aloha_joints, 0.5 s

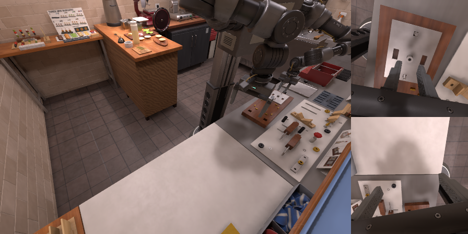R joints 120 51 -124 125 -71 10 -135, 431 -351 1186, 0 0 -100, -91 -42 0, 110. L joints 68 40 -124 143 -71 -48 116, 222 280 964, 0 -1 -100, 96 29 0, 31. Torso joints 939. Base. Camera 725 -798 1580, -64 29 -71, 40 91 0
[1.189, 0.705, -2.157, 2.493, -1.246, -0.839, 2.026, 0.28, 2.099, 0.887, -2.173, 2.178, -1.242, 0.166, -2.353, 1.00, 0.939, 0.000, 0.000, 0.000]

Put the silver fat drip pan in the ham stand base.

[1.338, 0.616, -2.377, 2.511, -1.060, -0.855, 2.035, 0.28, 2.099, 0.887, -2.172, 2.178, -1.242, 0.166, -2.353, 1.00, 0.939, 0.000, 0.000, 0.000]
